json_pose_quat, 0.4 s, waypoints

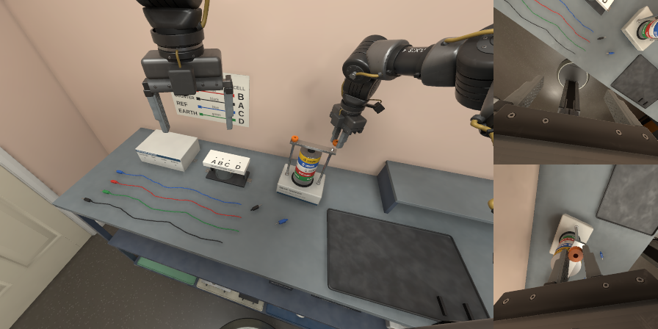R 640 -371 302, 0 0 -100, -99 -17 0, 25. L 454 60 529, 0 0 -100, 0 -100 0, 110. Base. Camera 131 -7 741, 69 -6 -72, -9 -100 0
{"right": {"position": [0.640, -0.371, 0.302], "rotation": [0.001, 0.764, -0.645, 0.001], "gripper": 0.025}, "left": {"position": [0.454, 0.060, 0.529], "rotation": [0.000, -1.000, 0.000, 0.001], "gripper": 0.110}, "base": [0.000, 0.000, 0.000]}

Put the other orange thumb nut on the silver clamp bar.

{"right": {"position": [0.637, -0.365, 0.287], "rotation": [0.001, 0.836, -0.548, 0.001], "gripper": 0.014}, "left": {"position": [0.453, 0.059, 0.529]}}
